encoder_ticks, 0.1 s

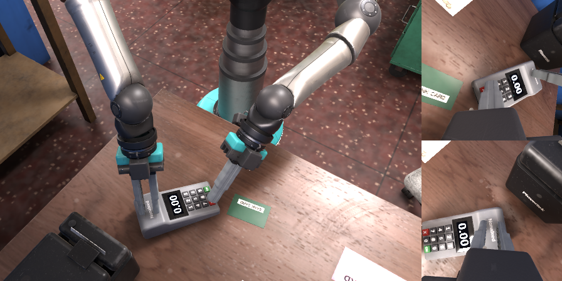R joints -66 135 24 85 96 -26 43, 521 -346 70, 41 -5 -91, -11 -99 0, 16. L joints 65 -1 -85 60 -120 38 -115, 518 -212 58, 38 -59 -71, -12 -80 59, 0. Torso joints 179. Camera 845 -291 732, -56 12 -82, 21 98 0
1294,3588,2322,3012,3143,1752,2541,16,2784,2031,1083,2727,681,2478,743,0,179

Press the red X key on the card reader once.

1293,3617,2283,3004,3178,1789,2535,16,2777,2020,1080,2706,685,2469,731,1,178
